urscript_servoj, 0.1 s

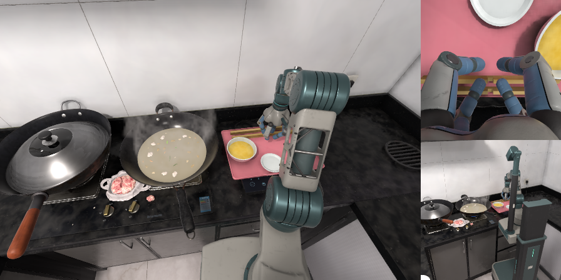R joints 12 -3 27 97 -1 55 -64, 626 -95 120, 0 0 -100, 57 82 1, 34, tips 0 -26 157, 26 0 157, 0 27 158, -26 0 157. Torso joints 595. Base. Head 2 49. Camera 18 165 756, 66 2 -75, 3 -100 0
servoj([0.2092, -0.0548, 0.4752, 1.7007, -0.0089, 0.9646, -1.1138])
rq_move(202)
set_thumb([0.000, -0.026, 0.157])
set_index([0.026, 0.000, 0.157])
set_middle([0.000, 0.027, 0.158])
set_ring([-0.026, 0.000, 0.157])
set_torso([0.595])
set_base([0.000, 0.000, 0.0000])
set_head([0.0302, 0.8488])

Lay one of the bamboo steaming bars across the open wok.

servoj([0.2052, -0.0549, 0.5025, 1.6701, -0.0080, 0.9685, -1.1101])
rq_move(203)
set_index([0.025, 0.000, 0.157])
set_middle([0.000, 0.026, 0.158])
set_head([0.0321, 0.8484])
